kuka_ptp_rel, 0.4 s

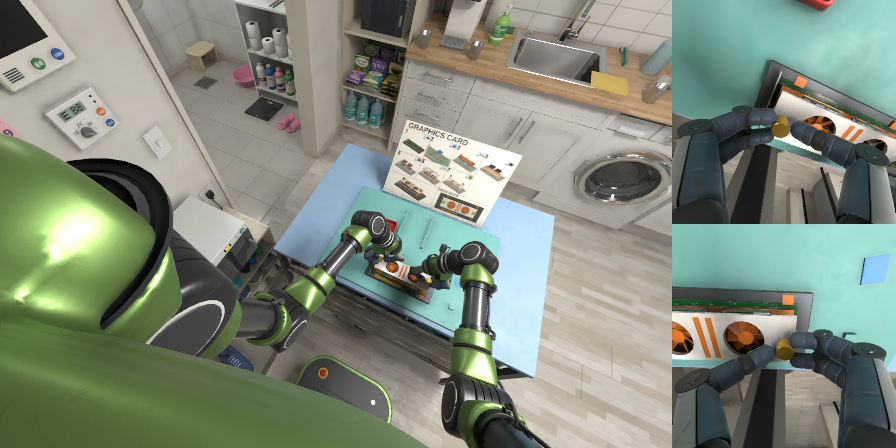R joints -8 11 78 39 -89 90, 518 -89 76, -1 -1 -100, 13 -99 1, 14, tips 0 -18 128, 12 14 130, -12 13 130. L joints -11 7 83 36 -72 113, 520 75 75, -1 1 -100, 32 -95 -1, 14, tips 0 15 128, 12 -16 130, -12 -17 130. Torso joints 825. Base. Camera 95 31 956, 47 24 -85, 46 -89 0

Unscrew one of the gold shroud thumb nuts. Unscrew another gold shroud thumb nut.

R: PTP_REL {A1 -4.57, A2 -6.40, A3 7.65, A4 -19.41, A5 25.56, A6 48.09}
R: GRIP(11.7)
R: SET_thumb({thumb_x 0.0, thumb_y 0.1, thumb_z 1.0})
R: SET_index({index_x 0.0, index_y -1.7, index_z -0.2})
R: SET_middle({middle_x 0.0, middle_y -2.1, middle_z 0.2})
L: PTP_REL {A1 -0.58, A2 8.98, A3 -12.30, A4 -3.22, A5 -26.03, A6 -37.94}
L: GRIP(15.4)
L: SET_thumb({thumb_x 0.0, thumb_y -0.1, thumb_z 1.3})
L: SET_index({index_x 0.0, index_y 1.7, index_z 0.7})
L: SET_middle({middle_x 0.0, middle_y 1.9, middle_z -0.4})
